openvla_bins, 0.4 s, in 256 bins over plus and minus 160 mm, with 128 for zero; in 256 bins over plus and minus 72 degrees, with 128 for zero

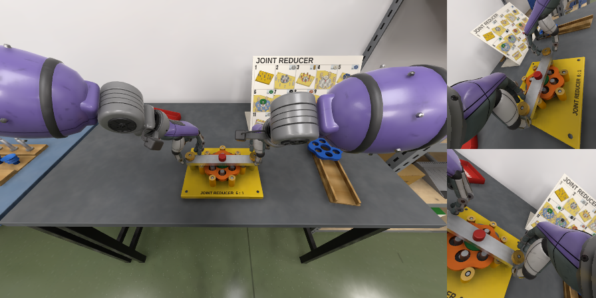R 98 17 451, -1 71 71, 3 -71 71, 40, tips 15 19 124, 24 75 126, 6 74 125, -10 40 66. L -101 18 453, -1 70 71, -67 52 -53, 41, tips 15 -19 124, 24 -74 125, 6 -75 125, -10 -40 66. Base. Head 0 45. Camera 414, 0 -71 -71

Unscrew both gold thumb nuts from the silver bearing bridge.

128 128 128 128 166 166 107 128 128 128 128 128 128 128 128 128 128 128 128 128 128 128 128 165 166 108 128 128 128 128 128 128 128 128 128 128 128 128 128 128 128 128 128
